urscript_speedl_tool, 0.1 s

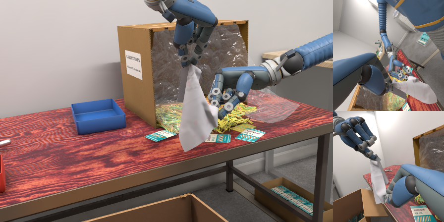R 143 325 1055, -52 64 -56, -85 -29 45, 0, tips 26 58 199, 31 82 200, 11 72 101, -19 69 90. L 62 147 1013, -10 87 49, -87 16 -47, 0, tips 26 -60 199, 31 -86 201, 11 -71 104, -19 -68 92. Camera 473, -2 29 96, 100 6 0

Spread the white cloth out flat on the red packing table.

speedl(in_tool([0.044, 0.001, 0.004, -0.17, -0.27, 0.03]), a=5) # right
rq_move(255) # right
set_thumb([0.000, 0.000, 0.000]) # right
set_index([0.000, 0.000, 0.000]) # right
set_middle([0.000, 0.000, 0.000]) # right
set_ring([0.000, 0.000, 0.000]) # right
speedl(in_tool([0.017, 0.097, -0.006, -0.05, 0.01, -0.65]), a=5) # left
rq_move(255) # left
set_thumb([0.000, 0.000, 0.000]) # left
set_index([0.000, 0.000, 0.000]) # left
set_middle([0.000, 0.000, 0.000]) # left
set_ring([0.000, 0.000, 0.000]) # left
